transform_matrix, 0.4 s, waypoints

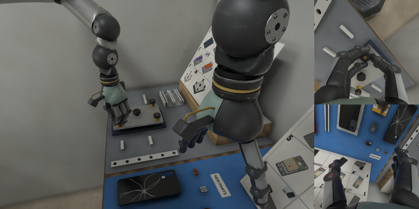R 398 -219 194, 0 0 -100, 0 100 0, 126, tips 0 -75 145, 23 74 147, 0 74 147, -23 74 147. L 366 198 66, -1 0 -100, -33 95 0, 19, tips 0 16 144, 23 -1 142, 0 -21 148, -23 -2 142. Base. Camera 188 -349 464, 46 71 -53, 82 -57 -5
right matrix: -1.000 0.000 -0.002 0.398 0.000 1.000 0.000 -0.219 0.002 0.000 -1.000 0.194; gripper: 0.126; thumb: 0.000 -0.075 0.145; index: 0.023 0.074 0.147; middle: 0.000 0.074 0.147; ring: -0.023 0.074 0.147
left matrix: -0.945 -0.326 -0.007 0.366 -0.326 0.945 0.000 0.198 0.006 0.002 -1.000 0.066; gripper: 0.019; thumb: 0.000 0.016 0.144; index: 0.023 -0.001 0.142; middle: 0.000 -0.021 0.148; ring: -0.023 -0.002 0.142
base: 0.000 0.000 0.000

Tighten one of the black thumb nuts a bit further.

right matrix: -1.000 0.000 -0.003 0.398 0.000 1.000 0.001 -0.220 0.003 0.001 -1.000 0.193
left matrix: -0.921 0.389 -0.007 0.368 0.389 0.921 -0.002 0.196 0.005 -0.004 -1.000 0.065; gripper: 0.004; thumb: 0.000 -0.006 0.134; middle: 0.000 0.001 0.140
